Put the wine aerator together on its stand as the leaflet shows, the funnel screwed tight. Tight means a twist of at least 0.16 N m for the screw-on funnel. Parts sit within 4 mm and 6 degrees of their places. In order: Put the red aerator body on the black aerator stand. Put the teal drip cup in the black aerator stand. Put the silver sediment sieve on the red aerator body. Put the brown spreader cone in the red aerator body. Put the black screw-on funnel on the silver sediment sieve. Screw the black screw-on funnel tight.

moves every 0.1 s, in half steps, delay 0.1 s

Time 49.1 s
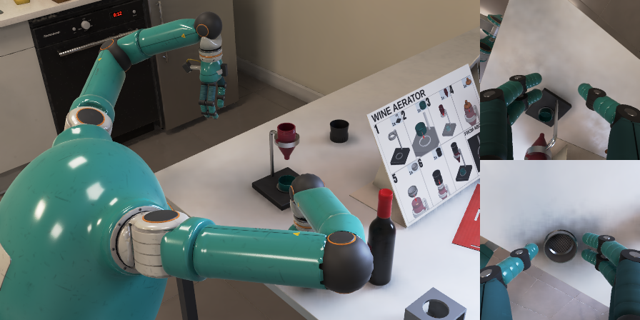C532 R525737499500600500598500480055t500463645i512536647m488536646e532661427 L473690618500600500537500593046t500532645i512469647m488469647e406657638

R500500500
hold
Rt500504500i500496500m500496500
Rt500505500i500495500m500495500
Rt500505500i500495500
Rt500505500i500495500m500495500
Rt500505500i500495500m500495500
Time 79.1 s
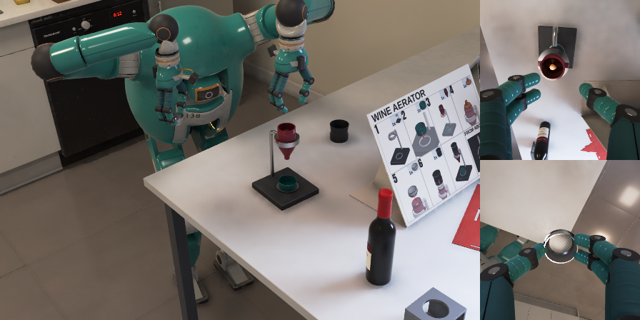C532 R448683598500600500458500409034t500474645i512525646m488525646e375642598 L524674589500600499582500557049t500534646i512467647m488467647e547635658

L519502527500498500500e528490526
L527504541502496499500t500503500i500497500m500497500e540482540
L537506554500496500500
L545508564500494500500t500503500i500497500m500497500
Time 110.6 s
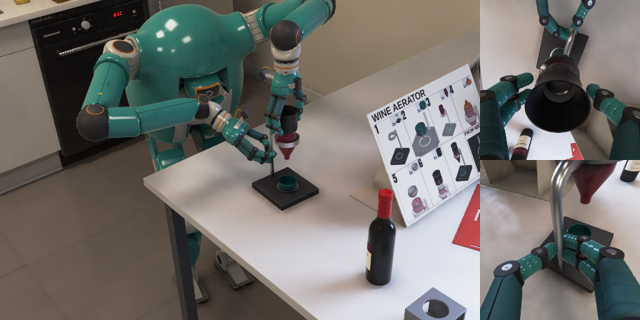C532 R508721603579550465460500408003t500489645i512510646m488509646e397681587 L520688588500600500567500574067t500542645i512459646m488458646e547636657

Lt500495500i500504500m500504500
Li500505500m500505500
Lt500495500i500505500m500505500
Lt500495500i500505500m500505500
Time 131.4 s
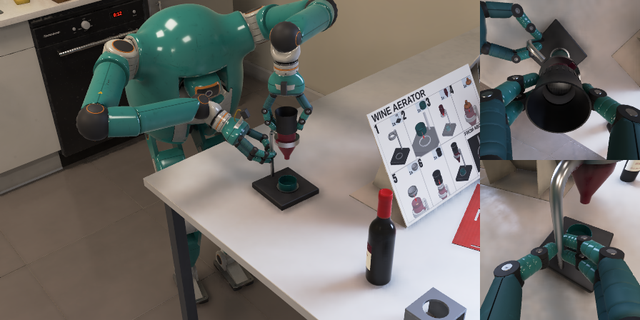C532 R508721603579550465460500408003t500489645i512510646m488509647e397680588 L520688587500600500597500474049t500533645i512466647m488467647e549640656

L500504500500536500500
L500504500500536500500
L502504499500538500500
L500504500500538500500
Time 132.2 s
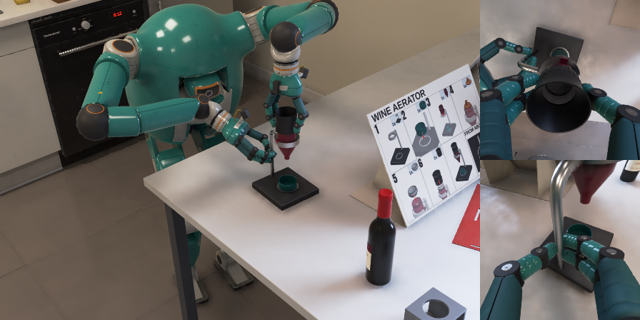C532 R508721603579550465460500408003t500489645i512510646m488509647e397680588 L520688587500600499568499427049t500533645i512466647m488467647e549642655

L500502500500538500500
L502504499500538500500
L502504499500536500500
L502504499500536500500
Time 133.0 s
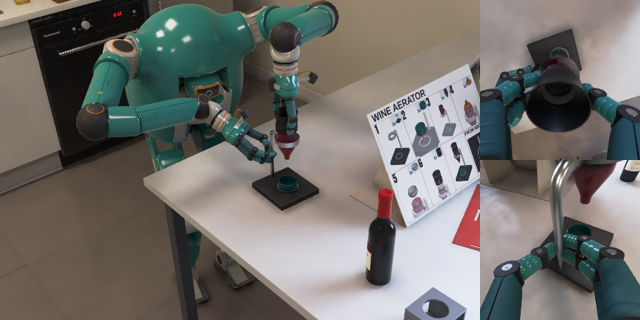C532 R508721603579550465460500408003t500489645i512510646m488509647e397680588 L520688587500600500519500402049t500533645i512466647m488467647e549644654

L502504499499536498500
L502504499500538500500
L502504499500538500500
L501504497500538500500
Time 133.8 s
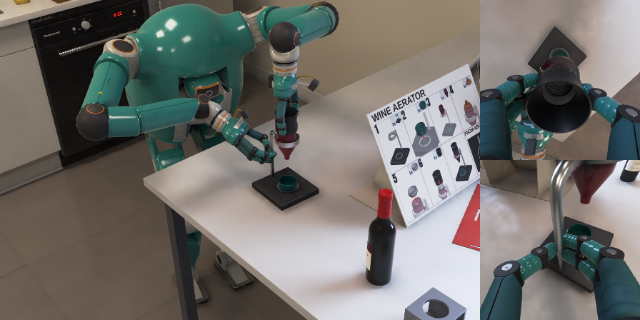C532 R508721603579550465460500408003t500489645i512510646m488509647e397680587 L519689587500600500464500407049t500533645i512467647m488467647e550645654

L502504499499538498500
L500504500499538498500
L500504500500538500500
L502504499500536500500
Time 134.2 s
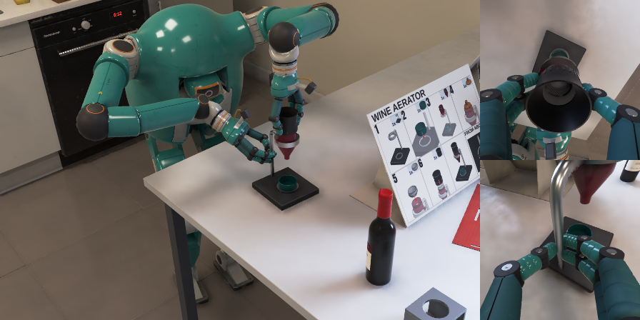C532 R508721603579550465460500408003t500489645i512510646m488509647e397680587 L519689587501600499440500420049t500533645i512466647m488467647e550645654

L502504499500536500500
L500504500500538500500
L500504500500538500500
L502504499500534500500
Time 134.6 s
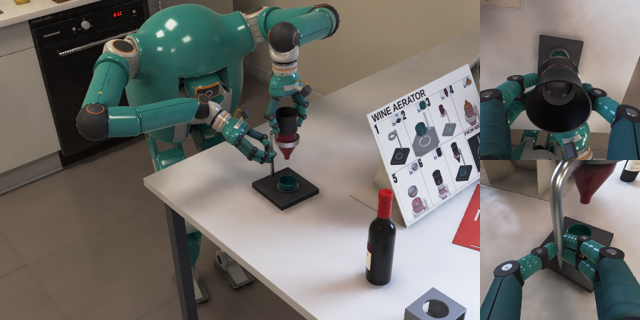C532 R508721603579550465460500408003t500489645i512510646m488509647e397680587 L519689587500600499420500440049t500533645i512466647m488467647e550646654

L501504497500522500500
hold
L500504500
hold
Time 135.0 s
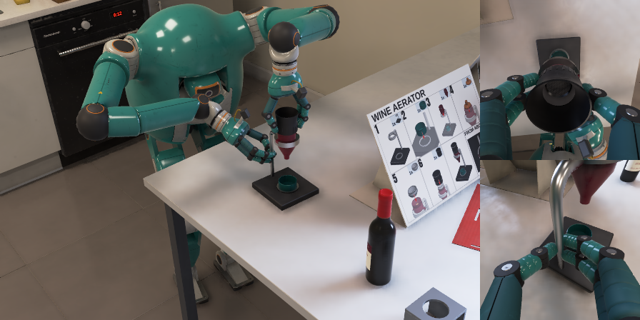C532 R508721603579550465460500408003t500489645i512510646m488509647e397680587 L519689587500600499411500454049t500533645i512466647m488467647e550647654

L500504500500502500500
L502504499500514500500
L502504499500526500500
L500504500500532500500
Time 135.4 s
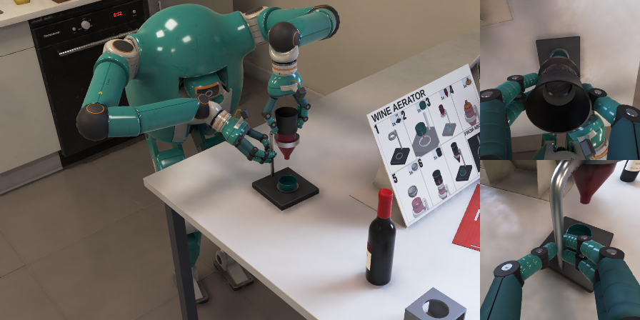C532 R508721603579550465460500408003t500489645i512510646m488509647e397680587 L519689587500600499408500460049t500533645i512466647m488467647e550647654

L500504500500534500500
Ri500490496m500492497 L502504499500536500500
L502504499500534500500
L500504500500534500500
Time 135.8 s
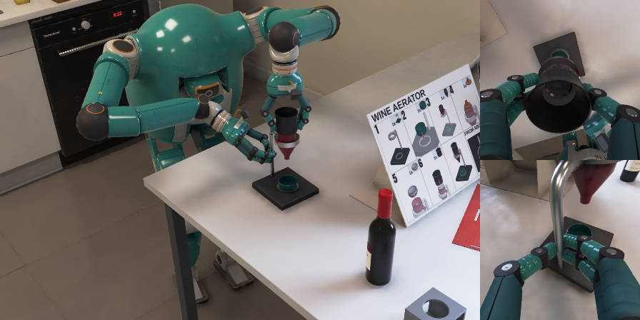C532 R508721603579550465460500408003t500489645i512510646m488509647e397680587 L519689587500600499401500485049t500533645i512466647m488467647e551647654

L500504500500534500500
L502504499500534500500
L502504499502534499500
L500504500502534499500
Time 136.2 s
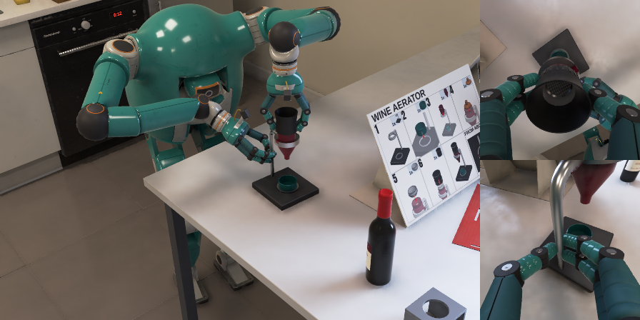C532 R508721603579550465460500408003t500489645i512510646m488509647e397680587 L519689588500600499400500507049t500533645i512466647m488467647e551648654

L500504500500534500500
L500504500500534500500
L502504499500536500500
L500504500500536500500
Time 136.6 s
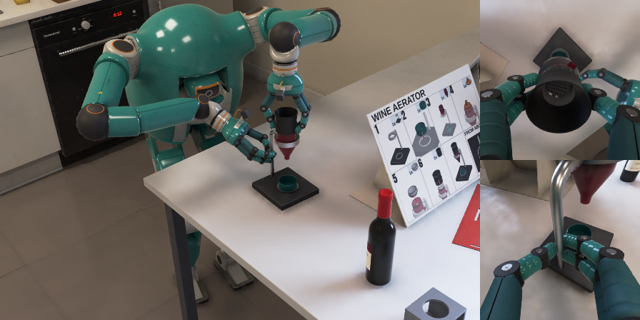C532 R508721603579550465460500408003t500489645i512510646m488509647e397680587 L519689588500600499405500532049t500533645i512467647m488467647e551648654

L500504500500534500500
L500504500500534500500
L500504500500532500500
L500504500500520500500
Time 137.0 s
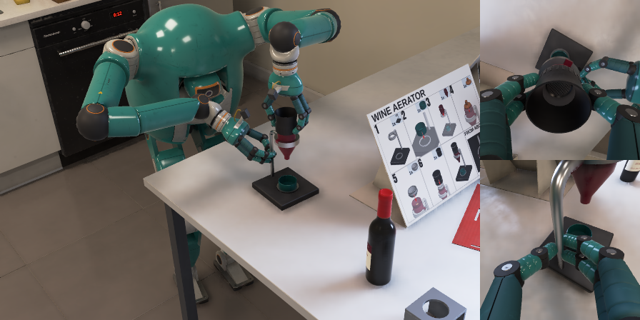C532 R508721603579550465460500408003t500489645i512510646m488509647e397680587 L519689588500600499417500555049t500533645i512467647m488467647e551649654

hold
hold
L500504500502514499500
L500504500502528499500
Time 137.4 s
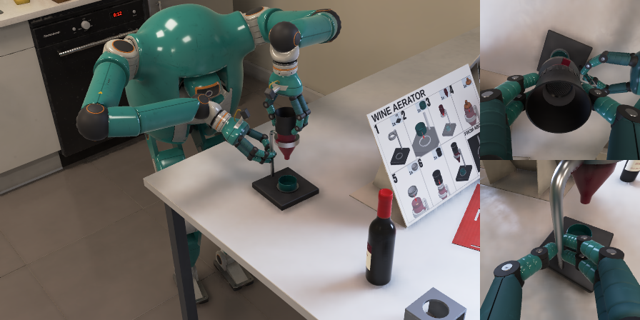C532 R508721603579550465460500408003t500489645i512510646m488509647e397680587 L519689588500600499422500563049t500533645i512467647m488467647e551649653

L500504500500534500500
L500504500500536500500
L500504500500534500500
L500504500500534500500
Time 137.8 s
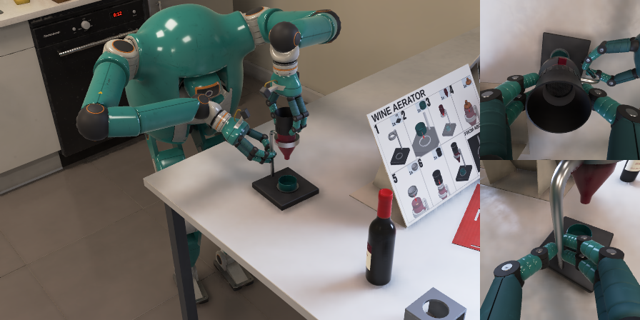C532 R508721603579550465460500408003t500489645i512510646m488509647e397680587 L519689588500600499441501581049t500533645i512467647m488467647e551650653

L500504500500534500500
L500504500500534500500
L500504500500536500500
L500504500502536499500
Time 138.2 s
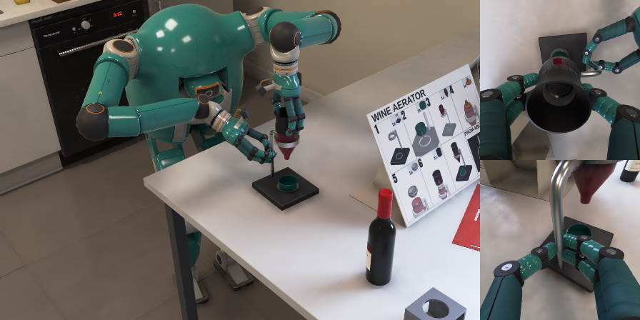C532 R508721603579550465460500408003t500489645i512510646m488509647e397680587 L519689588500600499460501591049t500533645i512467647m488467647e551650653

L500504500502534499500
L500504500500534500500
L500504500500534500500
L500504500500534500500
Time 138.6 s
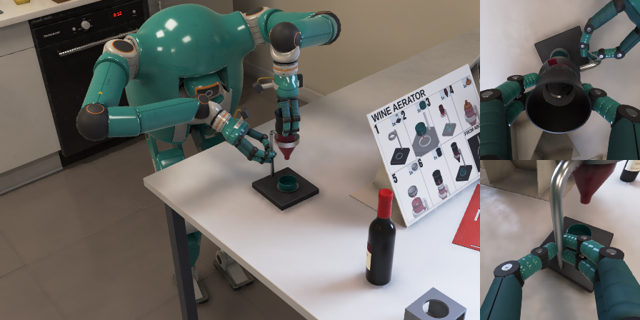C532 R508721603579550465460500408003t500489645i512510646m488509646e397680587 L520689588500600499485501599049t500533645i512467647m488467647e551651653

L500504500500534500500
L502504499500534500500
L502504499500534500500
L500504500500532500500
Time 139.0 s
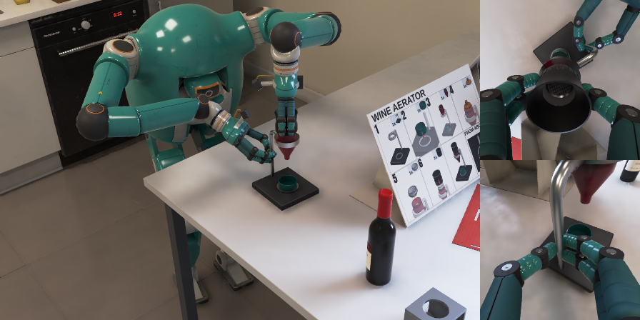C532 R508721603579550465460500408003t500489645i512510646m488509646e397680587 L520689588499600499510501600049t500533645i512467647m488467647e551651653

L500504500502520499500
L500504500502508499500
hold
hold
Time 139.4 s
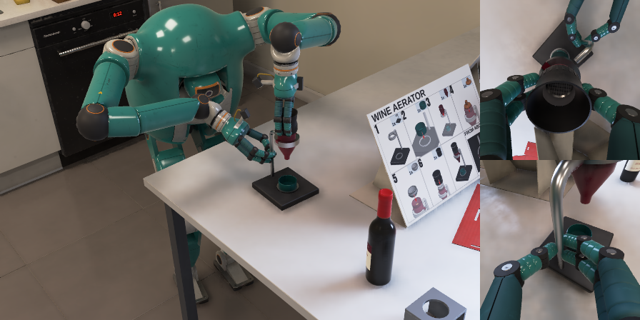C532 R508721603579550465460500408003t500489645i512510646m488509646e397680587 L520689588500600500525500597049t500533645i512467647m488467647e551651653

Lt500495499i500504499m500504499
Lt500501500i500501500m500501500
Lt500502500i500499500m500498500
Lt500503500i500497500m500497500
Lt500503500i500496500m500496500
Ri500489495 Lt500507500i500492500m500492500
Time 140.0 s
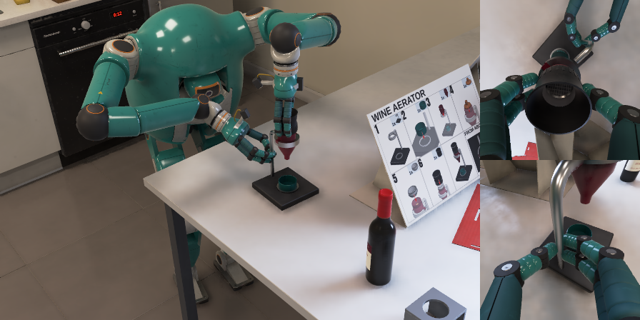C532 R508721603579550465460500408003t500489645i512510646m488509646e397680587 L520689588500600500525500597055t500536645i512464647m488464647e551652653

Li500494500
Lt500505500
Lm500498500
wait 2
L500498500
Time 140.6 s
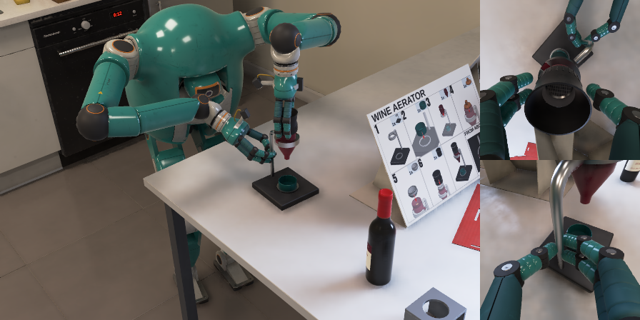C532 R508721603579550465460500408003t500489645i512510646m488509646e397680587 L520689588500600500525500597068t500543645i512458647m488458647e551652653

L500498500500488500500e501490504
L500498500500468500500
L500498500500444500500
L500500500500420500500
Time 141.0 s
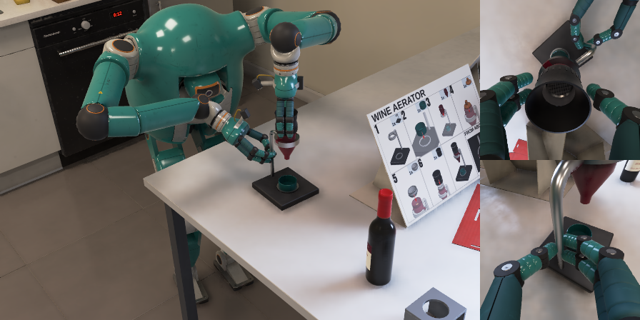C532 R508721603579550465460500408003t500489645i512510646m488509646e397680588 L520689588500600500509500600068t500543645i512458647m488458647e551650653

L500500500500404500500
L498500501500400500500
L497500499500400500500
L499500498501398502500
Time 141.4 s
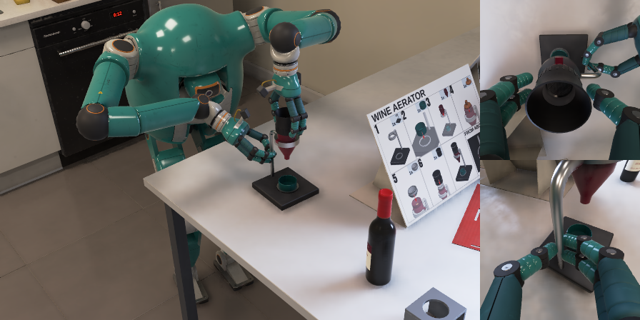C532 R508721603579550465460500408003t500489645i512510646m488509646e397680588 L520689588500600500442500581068t500543645i512458647m488458647e551649653

L499502498501398502500
L499502498500400500500
L499500498500400500500
L500498500500400500500
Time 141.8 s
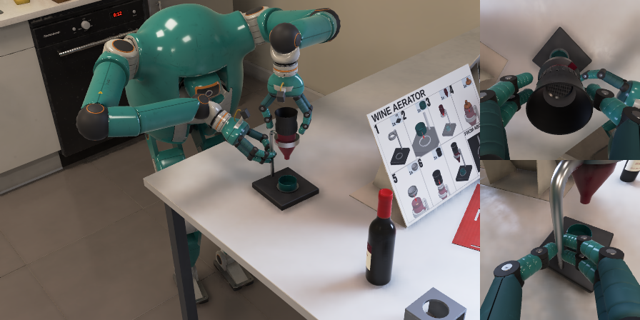C532 R508721603579550465460500408003t500489645i512510646m488509646e397680588 L519689587499600500402499518068t500543645i512458647m488458647e551649653

L500500500500398500500e500486504
Re499504498 L500500500500398500500
L501500497500400500500e497490503
L502504499503400501500
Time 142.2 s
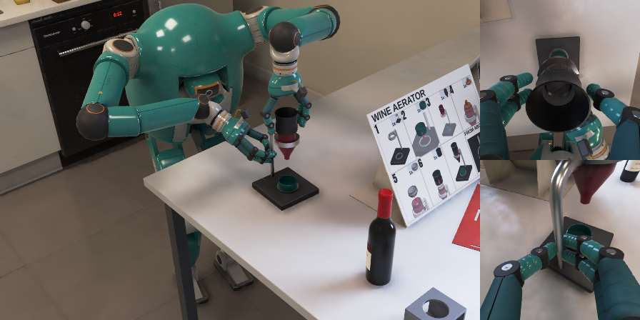C532 R508721603579550465460500408003t500489645i512510646m488509646e397680588 L519690587499600500416499445068t500543645i512458647m488458647e550647654

L502492499500400500500
L502500499500398500500
L500500500500398500500
L500500500500400500500
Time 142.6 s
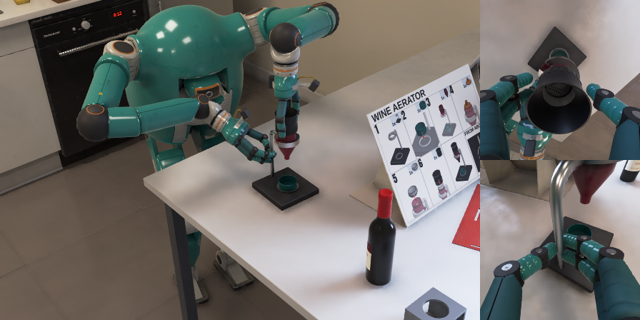C532 R508721603579550465460500408003t500489645i512510646m488509646e397681587 L520689587500600499478499403068t500543645i512458647m488458647e550645654

L502502499500400500500
L502502499501400502500
L503500501501410502500
L501500502500430500500
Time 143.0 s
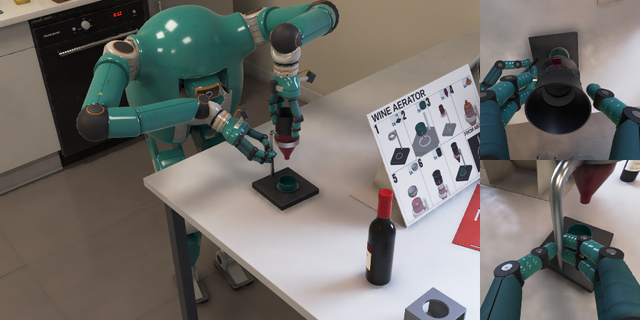C532 R508721603579550465460500408003t500489645i512510646m488509646e397681587 L520689587499600500550500413068t500543645i512458647m488458647e550644655

L500500500500456500500
L500500500500482500500
hold
hold
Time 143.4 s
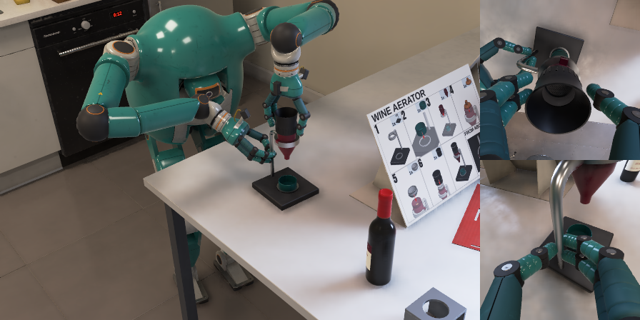C532 R508721603579550465460500408003t500489645i512510646m488509646e397681587 L520689587500600499571500430068t500543645i512458647m488458647e550643655

hold
Lt500495500i500505500m500505500
hold
Lt500495500i500505500m500505500
Lt500495500i500505500m500505500
Lt500495500i500505500m500505500
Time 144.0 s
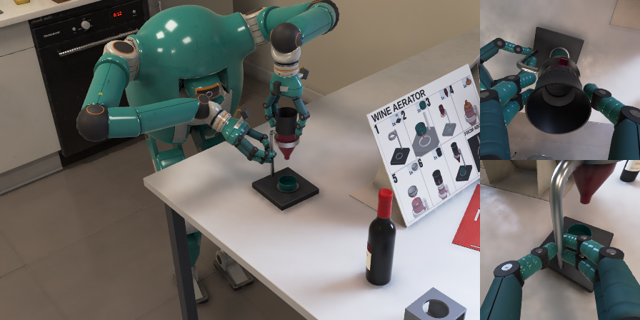C532 R508721603579550465460500408003t500489645i512510646m488509646e397681587 L520689587500600499571500430059t500539645i512462647m488462647e550643655

Lt500495500i500505500m500505500
Lt500495500i500505500m500505500
Lt500498500i500502500m500501500
Lt500495499i500504499m500504499
Lt500491498i500507499m500507499
Lt500490498i500508499
Lt500489498i500509499m500508499
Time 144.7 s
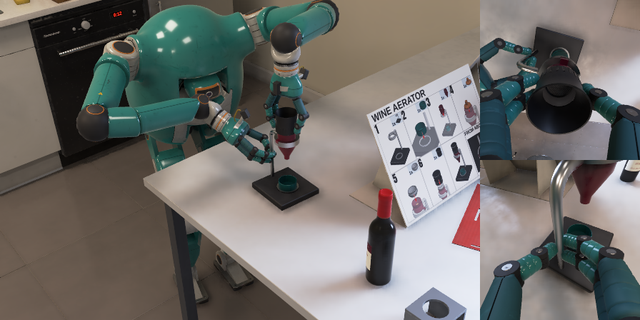C532 R508721603579550465460500408003t500489645i512510646m488509646e397681587 L520689587500600499571500430050t500534645i512466647m488467647e550643655

L500502500i500509498
hold
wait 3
L500502500500514500500
L500502500500530500500
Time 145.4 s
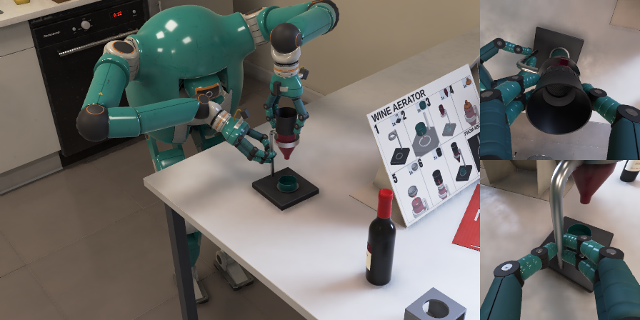C532 R508721603579550465460500408003t500489645i512510646m488509646e397681587 L520689587500600499570500429049t500533645i512467647m488467647e550643655

L499502498500536500500
L499502498500538500500
L500502500500538500500
L500502500500534500500e497496499
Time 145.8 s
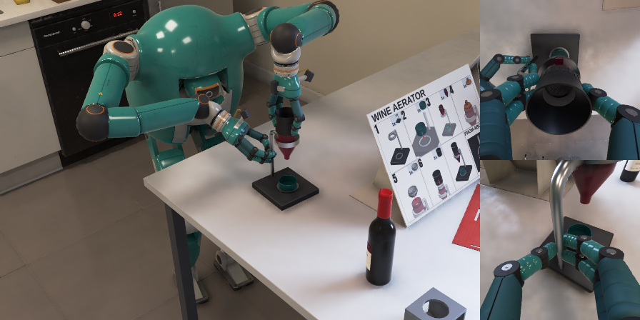C532 R508721603579550465460500408003t500489645i512510646m488509646e397681587 L520689587499600499549500413049t500533645i512467647m488467647e550644655

L499502498500522500500
hold
hold
L500502500500516500500
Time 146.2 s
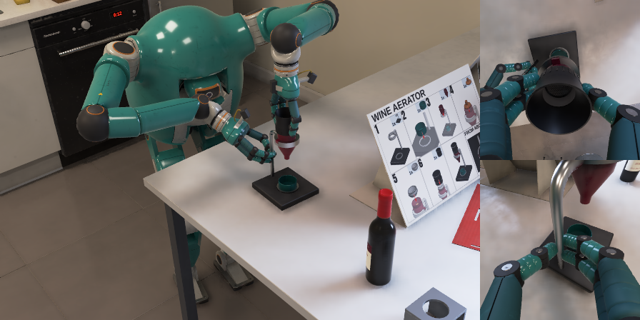C532 R508721603579550465460500408003t500489645i512510646m488509646e398681587 L520689587499600499537500407049t500533645i512467646m488467647e550643655

L500502500500532500500
L500502500500536500500
L499502498500536500500
L499502498500536500500
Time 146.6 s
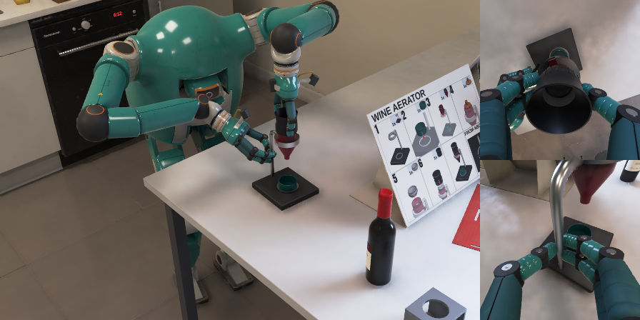C532 R508721603579550465460500408003t500489645i512510646m488509646e397681587 L520689587499600499516500401049t500533645i512467646m488467647e550644655

L500502500500534500500
L500502500500522500500
hold
hold
